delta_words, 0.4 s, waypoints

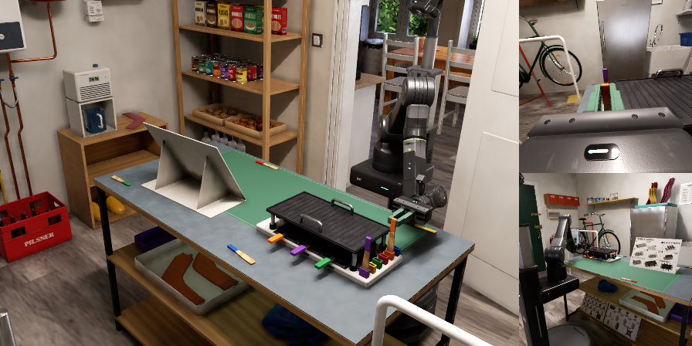R 408 716 1278, -72 2 -69, -69 0 72, 15. Base. Camera 875, 0 40 92, 100 -1 0

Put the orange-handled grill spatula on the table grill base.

R left 1 down 11 tipaway 0 close 15 B500500500
